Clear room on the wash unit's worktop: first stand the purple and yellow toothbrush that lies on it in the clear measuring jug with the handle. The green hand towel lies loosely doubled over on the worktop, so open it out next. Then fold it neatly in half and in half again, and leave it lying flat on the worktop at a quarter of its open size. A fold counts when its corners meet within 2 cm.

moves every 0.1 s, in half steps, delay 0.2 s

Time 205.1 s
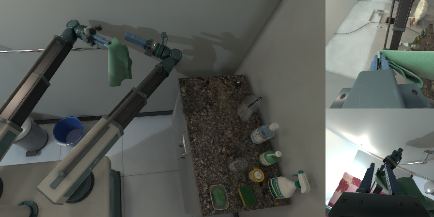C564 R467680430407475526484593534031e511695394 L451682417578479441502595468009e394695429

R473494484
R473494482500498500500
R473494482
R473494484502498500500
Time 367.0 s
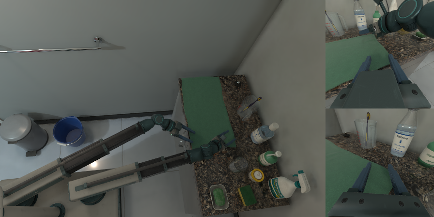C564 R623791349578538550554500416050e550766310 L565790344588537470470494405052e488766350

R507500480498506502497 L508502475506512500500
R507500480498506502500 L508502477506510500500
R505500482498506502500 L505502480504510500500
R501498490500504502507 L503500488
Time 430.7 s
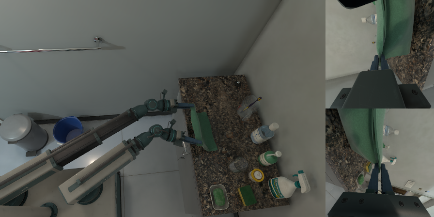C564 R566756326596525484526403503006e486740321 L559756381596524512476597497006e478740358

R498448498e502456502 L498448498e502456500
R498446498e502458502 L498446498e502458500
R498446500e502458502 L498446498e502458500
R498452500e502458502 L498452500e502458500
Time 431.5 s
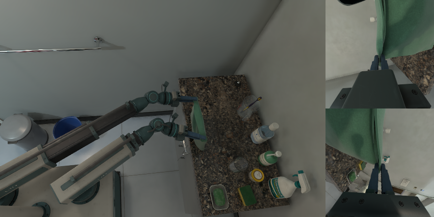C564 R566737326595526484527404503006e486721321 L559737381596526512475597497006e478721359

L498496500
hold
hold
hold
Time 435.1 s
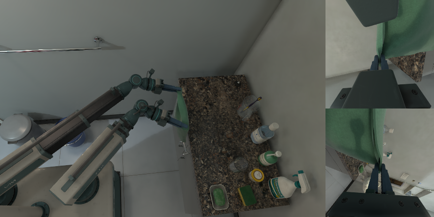C564 R544739340591529471531405503006e472720337 L538739394596529500471596497006e460720376

R499530486499500518500 L499530486499498518500
R499530484499498518500 L499530484499498518500
R501528484499498518500 L499528484501498516500
R501526486499498516500 L499526484501498516500
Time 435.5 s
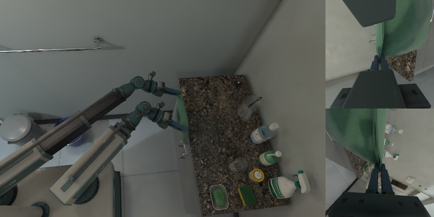C564 R545745338587540471543410504006e474720336 L539745392592540501460592495006e462720374

R499522488501498514500 L499522486499498514500
R499512490 L499512490
R498502496500500504500 L498502496500500504500
L498498498
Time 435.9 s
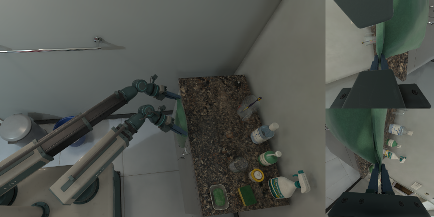C564 R545752335582550472553416505006e477720333 L539752389587550502450587494006e465720371

hold
hold
hold
hold
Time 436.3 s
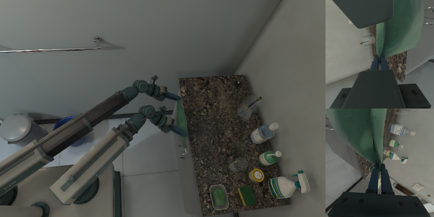C564 R545752335581551472555416505006e477720333 L539752389586551502449586494006e466720371

hold
hold
hold
hold
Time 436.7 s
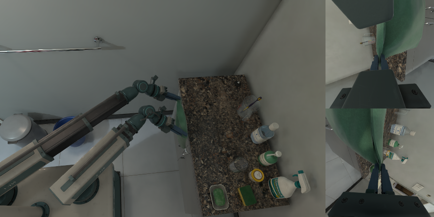C564 R545752335581551472555416505006e477720333 L539752389586551502449586494006e466720371

hold
hold
hold
hold
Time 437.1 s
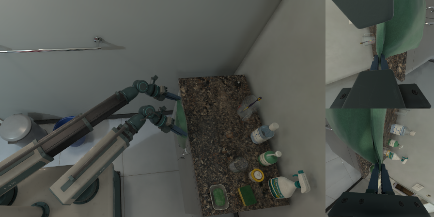C564 R545752335581551472555416505006e477720333 L539752389586551502449586494006e466720371

hold
hold
R502496494502498502500 L502496496
R507496490 L507496492
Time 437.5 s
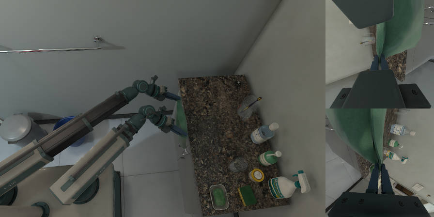C564 R545752335581551472555416505006e477720333 L539752389586551502449586494006e466720371

R509496489502496500500 L511496489
R511498489 L511498489502498500500
R513498487502496500500 L513498489
R515498487504496500500 L513498487500498500500
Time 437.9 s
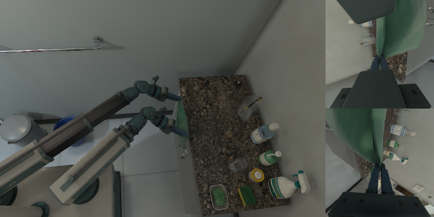C564 R547752333582552474555417506006e478719331 L541752387586552502449586494006e468719370

R515498487504496498500 L517498487502498500500
R517496487502496498500 L519498487502496500500
R521498488502496500500 L519498489502496500500
R523498492502496500500 L521498491
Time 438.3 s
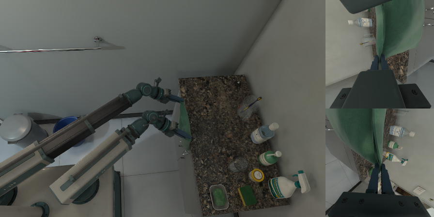C564 R550752331582552478554416505006e480719327 L544752385585552504448585495006e471719367

R523498494504496500500 L523498492502498500500
R525498494504494500500 L525498494502496500500
R527498494 L524498496502496500500
R528498498502496500500 L528498496504496500500
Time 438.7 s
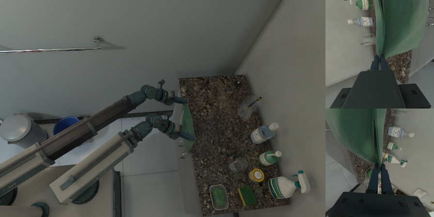C564 R556753329583553481554416505006e484719324 L550753383585552506448585495006e476719364

R532498498504496500500 L534498497504494500500
R534498499504496500500 L536498497502494500500
R536498499502496500500 L536498501502494500500
R534498501502496500500 L534498501504494500500
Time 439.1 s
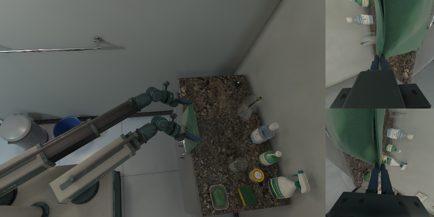C564 R563753329583553486554416505006e490719322 L557753383584553511448585495006e483719361

R534496501502496500500 L534498501504496500500
R530496500502496500500 L530498500504496500500
R528498500502496500500 L528498502502496500500
R528498498502496500500 L528498500502496500500
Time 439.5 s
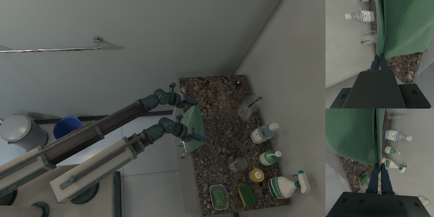C564 R571753329584554489554416505006e497719322 L565753383583553515447585494006e491719360

R526498500502496500500 L526498500502496500500
R524498500502498500500 L524498500502496502500
R520498501502498500500 L520498501
R518498501502496500500 L518498501502498500500
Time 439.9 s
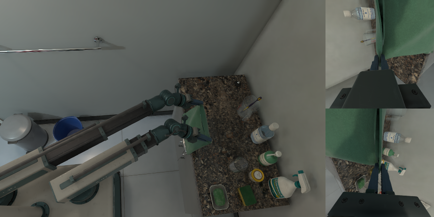C564 R578754329584554492554416506006e503719321 L571753383583553518447584494006e498719358

R518498501 L518498501502498500500
R516498499502498500500 L516498499502498500500
R514498499502498500500 L514498501502498500500
R510498501 L510498501502498502500
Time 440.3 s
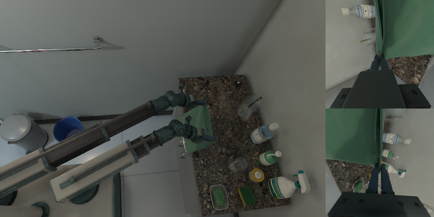C564 R582754329584555495555417506006e508719320 L576754384582554520446584494006e503719358

R506496500
L500496498
hold
hold
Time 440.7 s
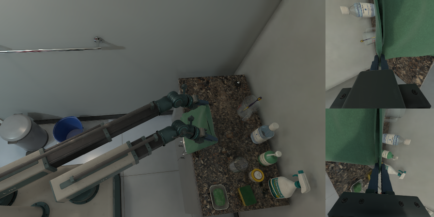C564 R585754330584555496555417505006e510720320 L579754384581554522445584494006e506720357

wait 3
R498492498 L500492500500500498500
R502488498500500496500 L502488500500500496500
R504486498500500494500 L504486498500500494500
R504486498500498494500 L504486498500498494500
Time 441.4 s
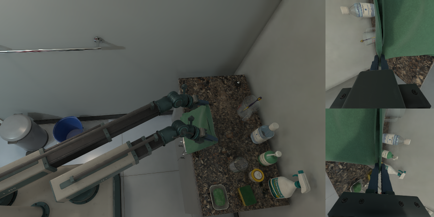C564 R585754330584554496555416505006e510719320 L579754384581554522446584494006e506719357

R506484498501498492500 L506484498500498494500
R506482498503500492500 L506482496503500492500
R506482498503500492500 L506480496503500492500
R506482498501500492500 L506480498501498492500
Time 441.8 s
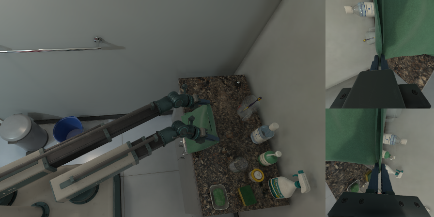C564 R587752330586551497551414505006e510719319 L581752384583551523449586494006e506719357

R506480498501500492500 L506480498501498492500
R506480498501500492500 L506480498503500492500
R504482496501500492500 L506482498503500492500
R504482498501500492500 L506482498501498492500
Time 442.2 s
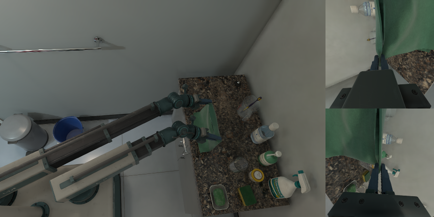C564 R589749330589546497546411504006e510719319 L582748384586545524454589495006e506719356

R504484498501500492500 L504484498501498492500
R504486498 L500486498500500494500
hold
R498492498502500498500 L498492500
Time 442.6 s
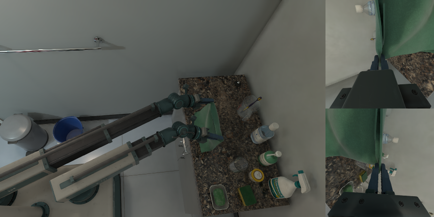C564 R590746329591541497541409504006e510720319 L584746383588541525459591495006e507720355

hold
L498494500
hold
hold
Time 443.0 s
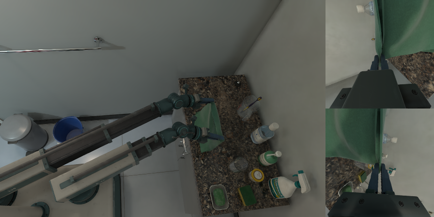C564 R590745329591540498540409503006e511720319 L584745383588540524460591495006e506720356

hold
hold
R498490500500500498500 L498490500502498496500
R500486500500500494500 L498486500
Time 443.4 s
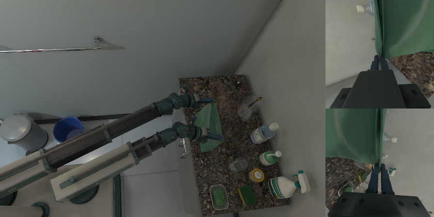C564 R590745329591540498540409503006e511720319 L584745384588540525460591495006e506720356

R500484500500500494500 L498486498500498494500
R500484500500498494500 L498484500500498494500
R500484502500498494500 L498482502503498492500
R500482502501498492500 L496482502503498492500
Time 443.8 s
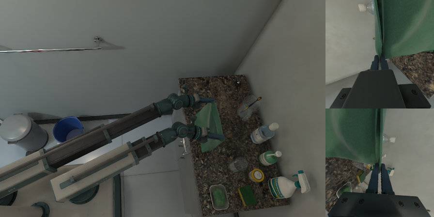C564 R591744330593538498538407503006e510720319 L584744384589537526462593495006e506720355

R502482504501496492500 L496482502501496492500
R504482504503496492500 L496482502501496492500
R504482506503496492500 L496484502501496492500
R504484506500494494500 L496484506500496494500
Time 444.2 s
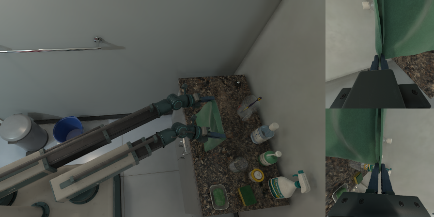C564 R591741330594534500533406504006e510720318 L584741384590533528467594496006e505720354

R505486508500492496500 L496486506500496496500
R505486508500492496500 L496486504500496496500
R507488513500492498500 L496488506498496496500
R509492517500490498500 L493492510498496498500
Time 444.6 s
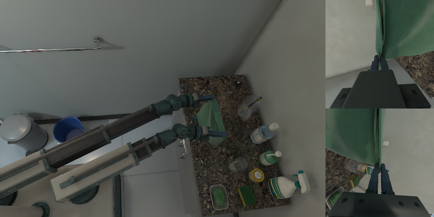C564 R593739332595530505529405505006e510720318 L583739386590529531471595495006e504720354

R512492521500488500500 L491492513498494498500
R514492523500486498500 L489492513498494498500
R518492529500484498500 L489492517496494498500
R519494536500482498500 L487494519496494498500
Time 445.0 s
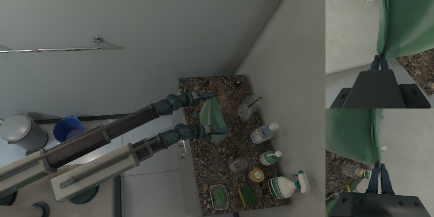C564 R596738337595529513528404507006e513720317 L582738388590529534472596492006e504720354

R521494542500478498500 L484494523496494498500
R519494544500478498500 L484492523496492496500
R521494546500476498500 L482492525496492496500
R523494548500476498500 L482494525496494498500
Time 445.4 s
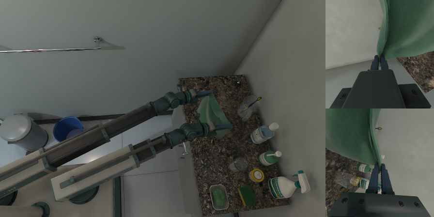C564 R601738345592529526527404511006e519720318 L579738393588528537474596488006e502720356

R520494552500476498500 L482494527496494498500
R518494553500474498500 L482494529496492496500
R516492551500474498500 L480494529494492496500
R514492551500476498500 L482494525494492498500
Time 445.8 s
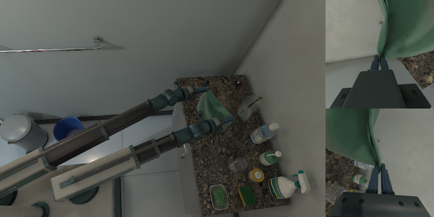C564 R606738356586528542524404515006e527720319 L576738399587528541476596484006e500720360

R510494551500476498500 L482494523496492498500
R506492549500476498500 L482492523496494498500
R504492550500478498500 L482492523496494496500
R502494552500480500500 L482492523496492496500
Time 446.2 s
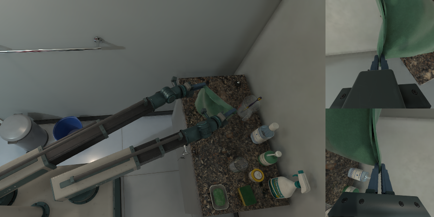C564 R609738367577528557520404519006e537720321 L573738405585528545479596480006e498720363

R500494552500480500500 L482494523496492498500
R498492550500480498500 L484494521498494498500
R500490550500480498500 L484492521498494496500
R500492548500480498500 L485492519496492496500
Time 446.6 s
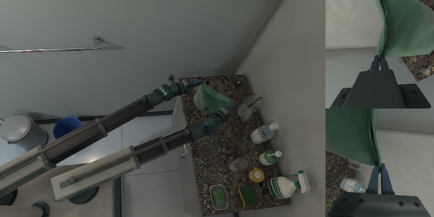C564 R610737379568527568517404522006e544720325 L569737410583527548482596476006e496720365

R500492548500480498500 L483494519496494498500
R498492548502482500500 L483494519496494498500
R498492548500482500500 L483494519496494498500
R499492546500482498500 L485492517498494498500
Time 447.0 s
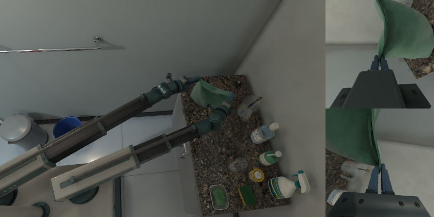C564 R611737390557527578513404524006e551720330 L566737415581527552485595473006e494720368

R499492546500484498500 L485492517498494498500
R497492546500484498500 L485492517496494496500
R495494544500486500500 L485494515496494496500
R493494542500486500500 L487494513498494498500
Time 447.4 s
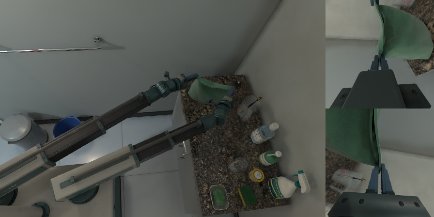C564 R611737401547526584509404525006e558720336 L563737419579526555488595471006e493720370

R493492540500486498500 L489494511498494498500
R495492538500486498500 L489494511498496498500
R495492536500488498500 L487494511498496498500
R495492536500490500500 L487492511498496498500
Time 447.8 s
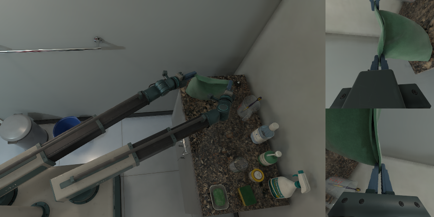C564 R610737411538526589506404526006e563720343 L561737422578526557491595469006e492720371

R494492534500490500500 L489492509498496498500
R494494528500490500500 L489494509498496498500
R495494514
R498492502
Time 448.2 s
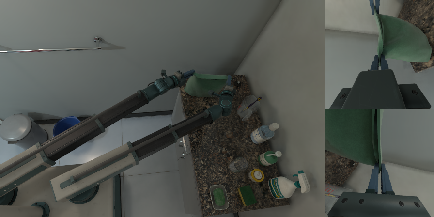C564 R609737419531526592504403526006e567720349 L559737425576526559493594467006e490720373

R498492498
hold
hold
hold
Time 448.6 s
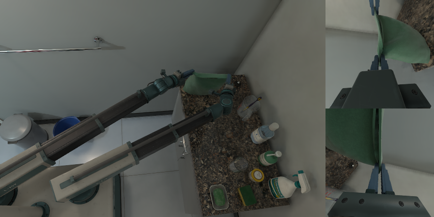C564 R609736420529526592503403526006e568720350 L558737425576526560493594467006e490720373

hold
R498492496 L498492498
hold
hold
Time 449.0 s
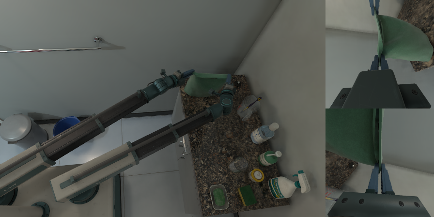C564 R609737420529526592503403526006e568720350 L558737425576526560493594467006e490720373

hold
hold
hold
hold
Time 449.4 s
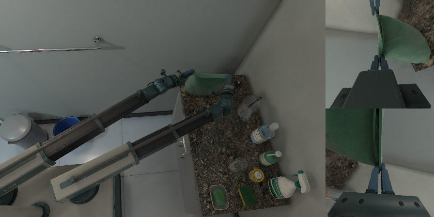C564 R609736420529526592503403526006e568720350 L558737425576526560494594467006e490720373

hold
hold
hold
hold
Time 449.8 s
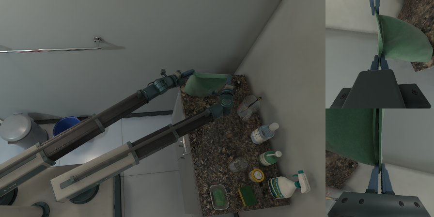C564 R609736420529526592503403526006e568720350 L558737425576526560494594467006e490720373

hold
hold
hold
hold
